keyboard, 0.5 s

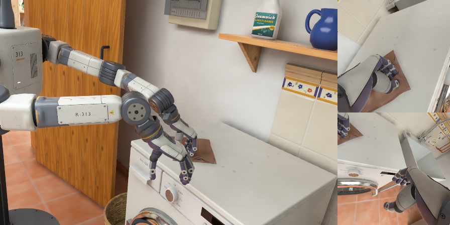R 45 418 675, 0 100 0, 99 0 14, 66, tips 15 7 125, 21 87 125, 4 87 125, -12 88 122, -27 90 109. L 113 492 954, 0 100 0, -100 0 -6, 9, tips 15 -36 124, 20 -65 124, 4 -55 125, -12 -55 122, -27 -54 109. Base. Camera 1361, 4 33 94, 99 -11 0

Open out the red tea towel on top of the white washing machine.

R> x1 L> r4 x9 thumb 2 -15 -7 index 0 8 -2 middle 1 5 -2 ring 0 1 0 little 0 2 0
